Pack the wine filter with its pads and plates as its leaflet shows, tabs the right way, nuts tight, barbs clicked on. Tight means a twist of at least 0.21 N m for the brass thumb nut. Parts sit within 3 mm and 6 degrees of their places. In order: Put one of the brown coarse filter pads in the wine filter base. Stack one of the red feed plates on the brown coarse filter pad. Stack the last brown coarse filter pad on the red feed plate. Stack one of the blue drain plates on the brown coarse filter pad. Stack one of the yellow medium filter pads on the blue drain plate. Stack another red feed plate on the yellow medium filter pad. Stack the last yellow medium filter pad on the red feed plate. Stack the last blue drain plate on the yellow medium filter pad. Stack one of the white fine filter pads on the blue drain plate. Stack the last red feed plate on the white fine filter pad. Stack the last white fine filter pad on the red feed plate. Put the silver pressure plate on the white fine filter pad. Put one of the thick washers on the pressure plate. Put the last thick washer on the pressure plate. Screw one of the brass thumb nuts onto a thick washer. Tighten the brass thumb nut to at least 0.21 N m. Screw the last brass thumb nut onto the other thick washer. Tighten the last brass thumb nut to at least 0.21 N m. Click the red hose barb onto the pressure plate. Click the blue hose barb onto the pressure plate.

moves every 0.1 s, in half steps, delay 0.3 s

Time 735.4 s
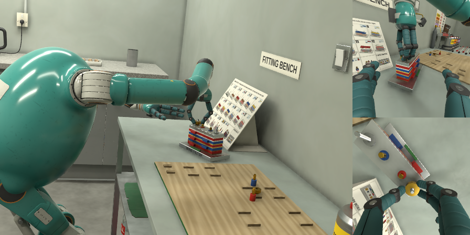C514 R538612712500600501401500511022t500480645i512519646m488520647e518570641 L510612722584509446446500416126t500575645i512426647m488426647e394594784

hold
Rt500504498i500497499
Rt500504499i500498499m500496499
Rt500501500i500499500m500499500
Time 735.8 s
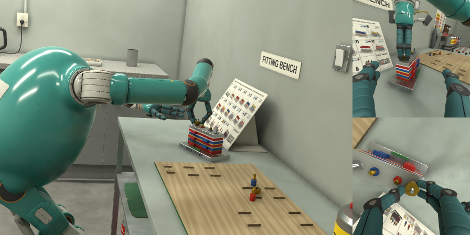C514 R538612712500600500412500547022t500480645i512519646m488519647e518570641 L510612722584509446446500416126t500575645i512426647m488426647e394594784

Rt500499500i500501500m500501500
Rt500498500i500502500m500502500
Rt500496500i500504500m500503500
Rt500495500i500505500m500504500
Rm500505500
Ri500503500
R500500500500494500500t500499500m500502500
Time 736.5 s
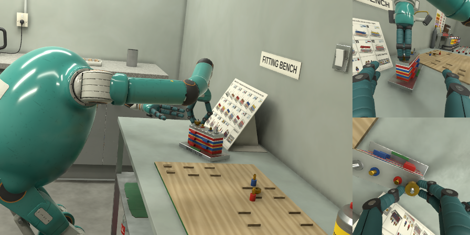C514 R538612712500600500412500547027t500477645i512521646m488521647e518570641 L510612722584509446446500416126t500575645i512426647m488426647e394594784

R500502500500458500500
R499502502500418500500
R499500502500398500500
R499500502500394500500
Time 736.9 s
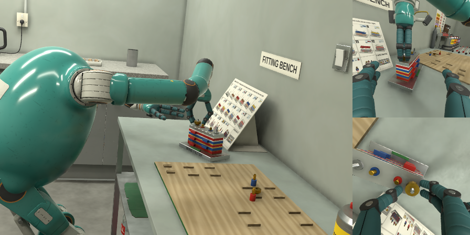C514 R538612712500600500411500545035t500474645i512525647m488526647e518570641 L510612722584509446446500416126t500575645i512426647m488426647e394594784

R501500503500394500500
R501500503500394500500
R499502502500394500500
R497502501500402500500
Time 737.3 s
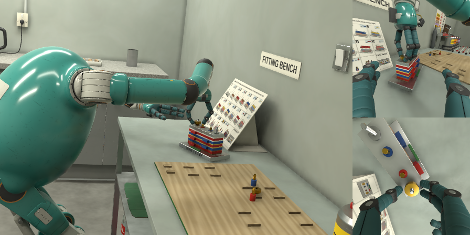C514 R538612712500600500402500479035t500473645i512526647m488526647e518570641 L510612722584509446446500416126t500575645i512426647m488426647e394594784

R497500501501438498500e503492497
hold
R501500498500496500500
Rt500504500i500496500m500495499
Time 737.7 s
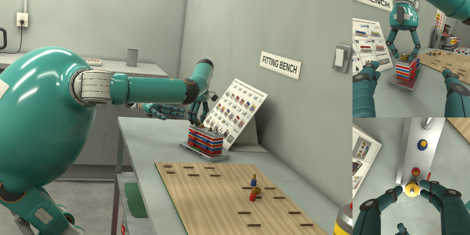C514 R538613712500600500444500417035t500473645i512526647m488526647e517569642 L510612722584509446446500416126t500575645i512426647m488426647e394594784

Rt500512500i500488500m500487499
Ri500488500m500488500
Rt500503499i500497499m500497499
Rt500506497i500496498m500495498
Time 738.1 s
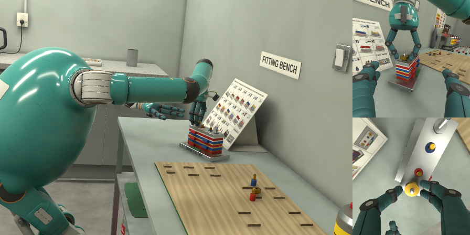C514 R538613712500600501453501412034t500474645i512525647m488525647e518568641 L510612722584509446446500416126t500575645i512426647m488426647e394594784

Rt500512494i500493496m500492496
hold
Rt500513495i500491497m500490497
R500498500
